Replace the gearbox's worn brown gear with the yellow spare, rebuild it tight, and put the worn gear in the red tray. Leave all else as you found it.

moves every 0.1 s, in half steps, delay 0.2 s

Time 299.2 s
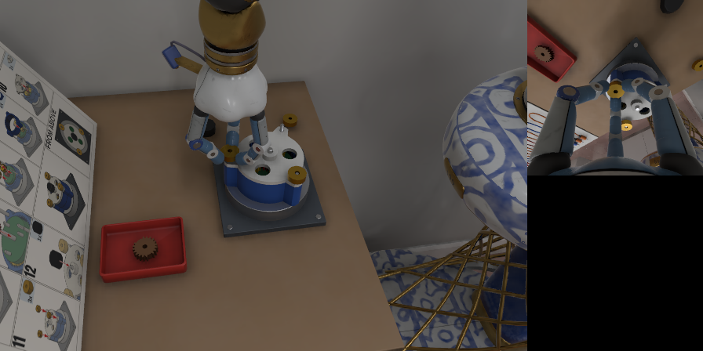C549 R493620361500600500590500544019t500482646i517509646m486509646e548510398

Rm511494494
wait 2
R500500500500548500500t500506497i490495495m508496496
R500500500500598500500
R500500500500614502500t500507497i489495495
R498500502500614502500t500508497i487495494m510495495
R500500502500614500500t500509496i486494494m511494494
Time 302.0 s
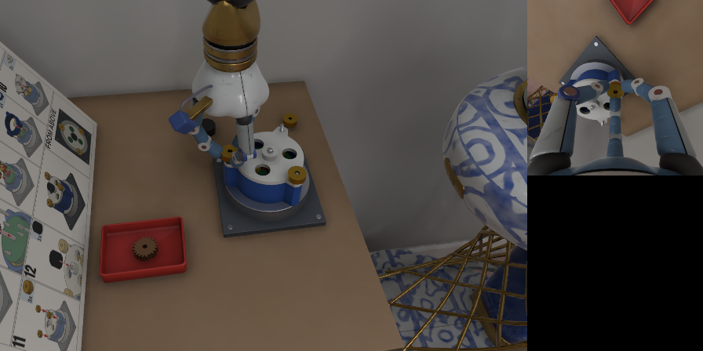C549 R493621362500600500466501594019t500482646i516509646m486509646e551501355

R498500498500614500500
R498500500500614500500
R498500500500614500500
R498500500502616500500
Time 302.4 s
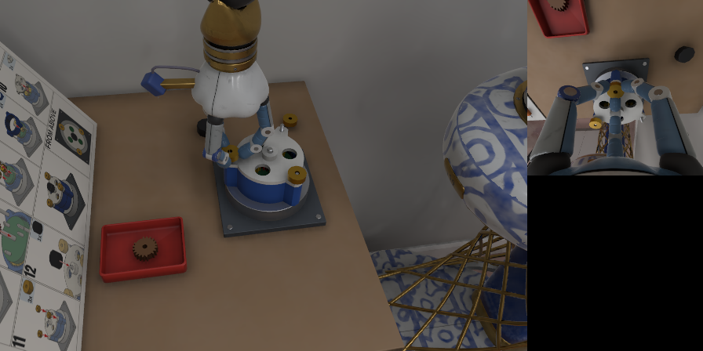C549 R493621362500600499542501591019t500482646i516510646m486509646e551502347

R500500500502614500500
R500502502500616500500
R500502502500608500500t500507497i490494495m510496495
R500500502500570498500t500502499i497498499m504499499e500522465
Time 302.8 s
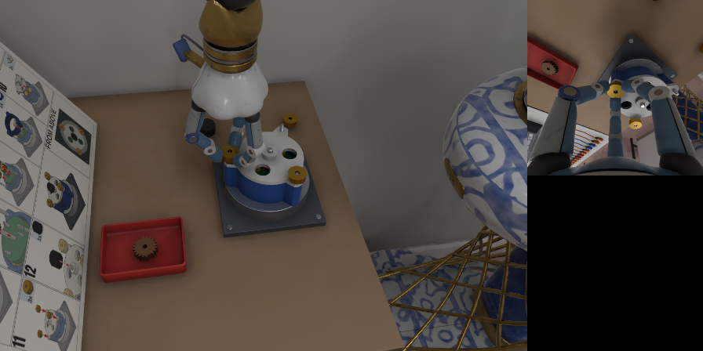C549 R492621362500600500599500515019t500483646i516509646m486509646e552506338

Rt500499500i500501500m499500500e499520472
R500502502500460500500t500499500i501501500m499500500
R502502502500408500500t500498500i501501500m498501500
R502500502502388500500t500498500i502501500
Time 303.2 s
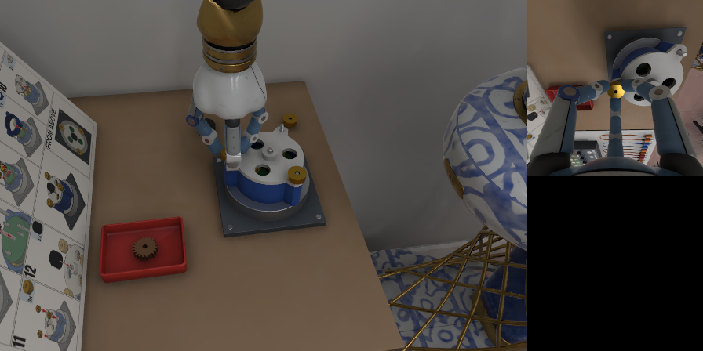C549 R492621362500600500592500462021t500482646i517510647m485510647e552510331

R500500500500384502500t500497500m499502500
R500500500500382502500
R500498500500384500500t500499500m498501500
R500498500500384500500
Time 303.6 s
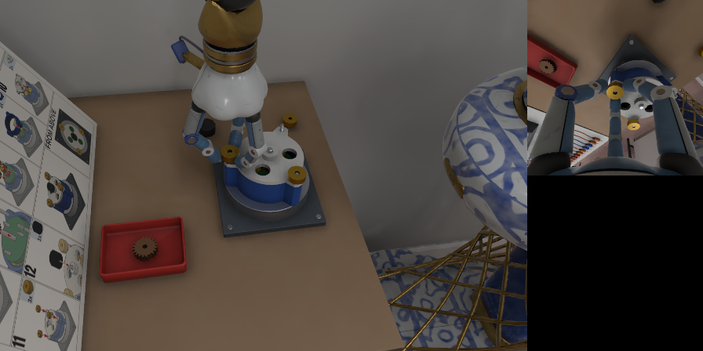C549 R492621362500600500592500539026t500479646i519511647m483511647e551506338

R500500500500384500500i501500500m498500500
R500498500500384500500t500499500
R500498500500386500500
R500500500500386500500
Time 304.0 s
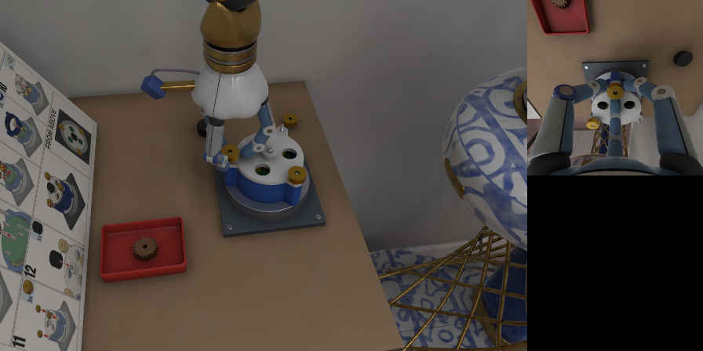C549 R492621362500600500526500596029t500478646i519512647m481512647e551503347

R500500500500384500500
R500500500500384500500
R500500500500386500500
R500500500500384498500
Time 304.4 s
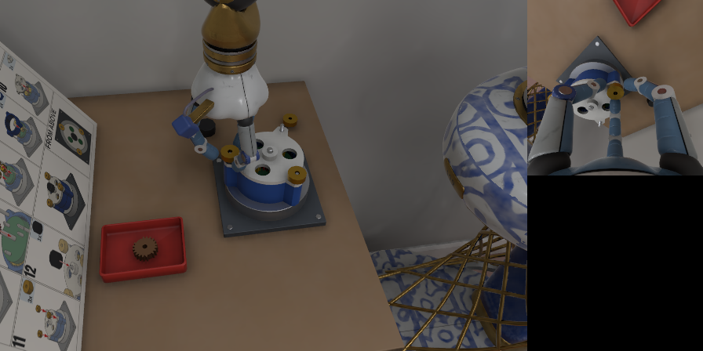C549 R492621362500600500451500587030t500477646i520512647m480511647e551501355

R500500500500384498500
R500500500500386500500
R500498500500386500500
R500498500500384500500
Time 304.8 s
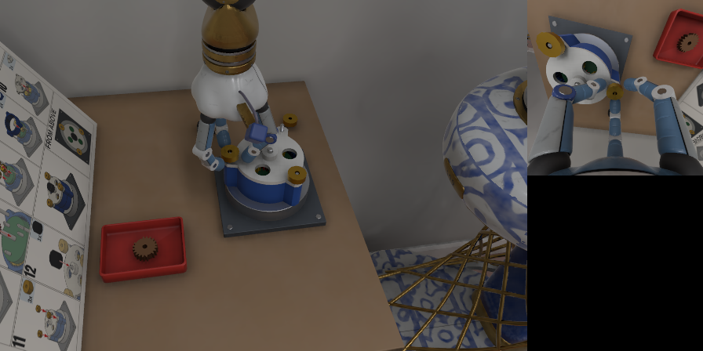C549 R492621362500600500400500505030t500477646i520512647m480511647e550500362

R500500500500384500500
R500502500502384498500
R500500500502386498500
R500500500500384500500
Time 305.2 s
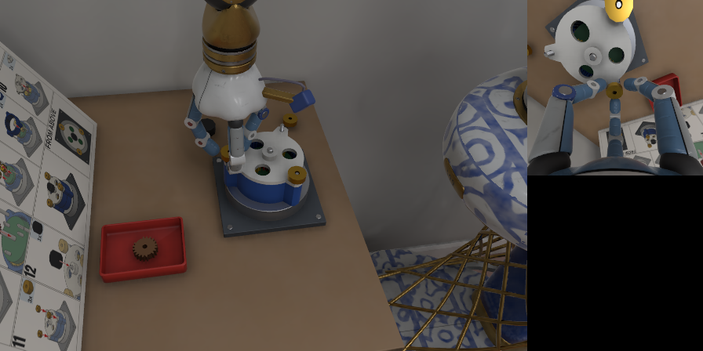C549 R492621362500600500426500433030t500477646i520512647m480511647e550500370

R500500502500384500500
R502500500500386498500
R502500500500386498500
R500500500500386500500
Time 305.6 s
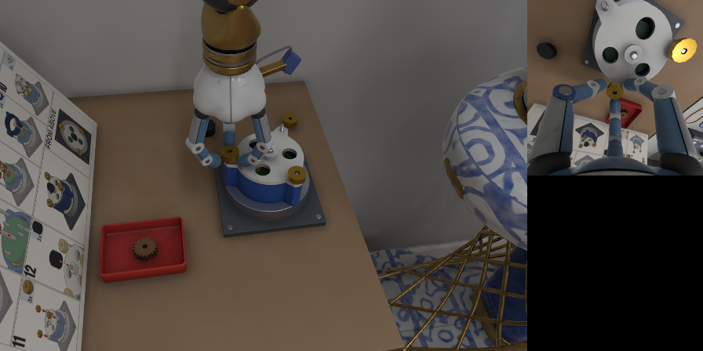C549 R492621362500600501518501402030t500477646i520512647m480511647e549501378

R500500500500386500500
R500500500500384498500
R500500500500384498500t500502500i498498500m503498500
R500500500500384500500t500504500i496497500m505497500
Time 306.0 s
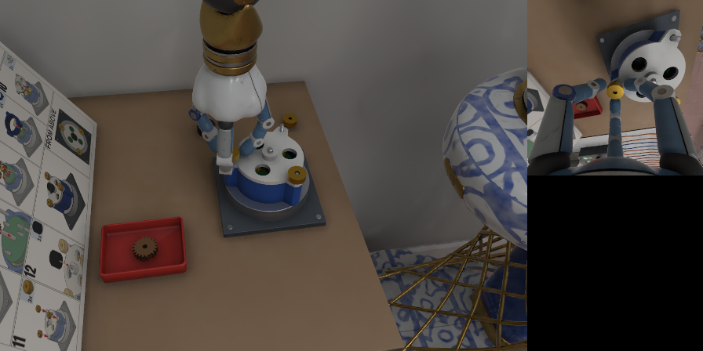C549 R492621361500600500582500442030t500477646i520512647m480511647e549504386

R502500500500394500500t500504500i496498500e498524545
R502500502500434500500t500504500i495498500m505497500
Rt500504501i499500500m505497500
R500500498500498500500t500502499i497497498m505498498
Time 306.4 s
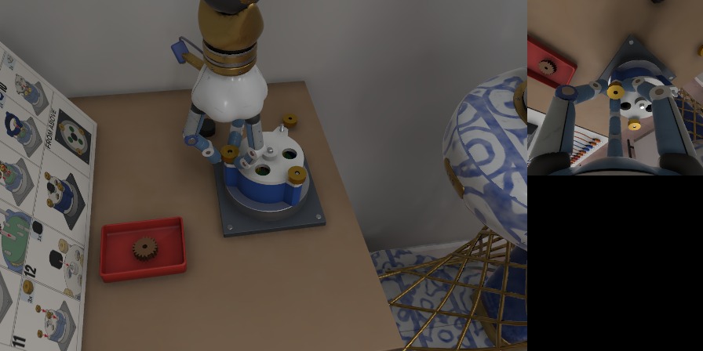C549 R492621361500600500593500536023t500480646i518510647m484509647e548508395

Rt500506497i492494495m510496494
R498502500500508500500t500509494i486491492m514493491
R498500500500550500500t500506497i490493495m511496494
R500498502500594500500m510496495
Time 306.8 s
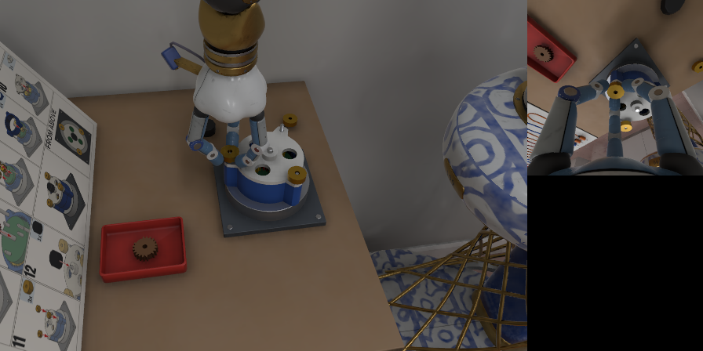C549 R492621361500600500589500545020t500482646i516510647m485508647e548509397

R500498502500612502500t500506498i489494495m511495495
R498498502500616502500t500508497i487494494m512494494
R500498502500616502500t500509496i486493493m513493493
R500498502500614500500
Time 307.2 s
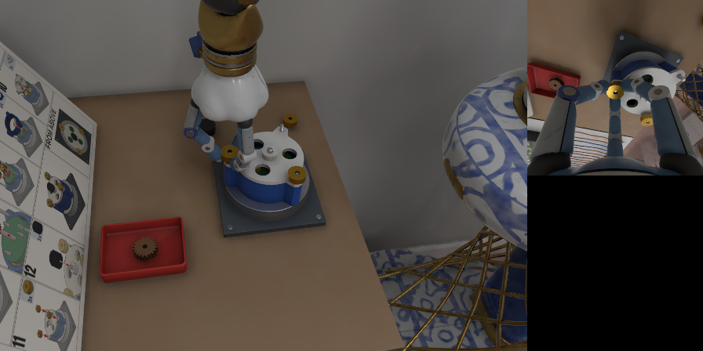C549 R492621361500600500599500487020t500482646i517509646m486508646e548506391

R500498502498614500500m514493493
R500498502500616502500
R502498502500614500500
R502498502500614500500
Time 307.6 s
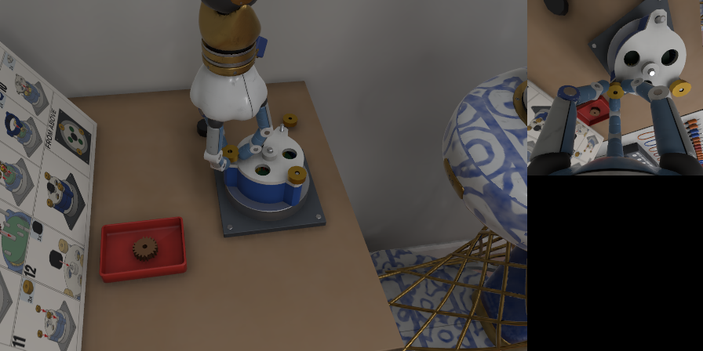C549 R492621361500600500552500415019t500482646i516509646m485508646e549503383

R502498502500614500500
R502498500500616500500
R502498500500616500500
R502498500500616500500
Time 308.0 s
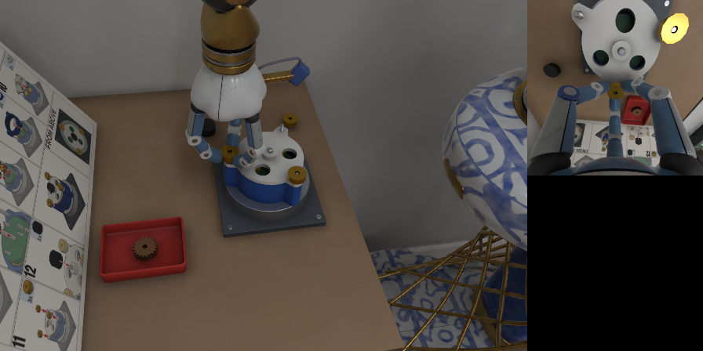C549 R492621362500600500467500406019t500482646i516509646m485508646e550501375

R500498500500616500500
R500498498500614500500
R500498498500614500500
R500498498500614502500
